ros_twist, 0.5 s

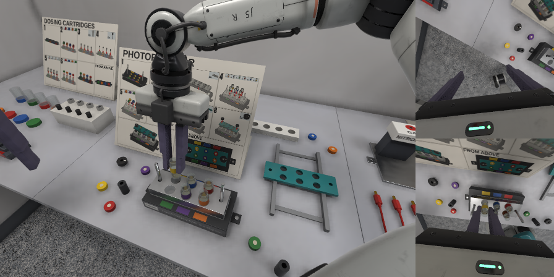R 428 -84 116, -15 14 -98, -71 -70 1, 21. L 495 225 186, 0 0 -100, -15 -99 0, 128. Base. Head -25 43. Camera 145 -35 449, 67 -31 -68, -42 -91 0

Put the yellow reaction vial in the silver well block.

right_twist: {linear: {x: 0.000, y: 0.004, z: -0.022}, angular: {x: 0.00, y: 0.00, z: 0.00}}
right_gripper: {position: 0.000}
left_twist: {linear: {x: 0.000, y: 0.000, z: 0.000}, angular: {x: 0.00, y: 0.00, z: 0.00}}
left_gripper: {position: 0.128}
cmd_vel: {linear: {x: 0.000, y: 0.000}, angular: {z: 0.000}}
head: {pan: 0.00, tilt: 0.00}
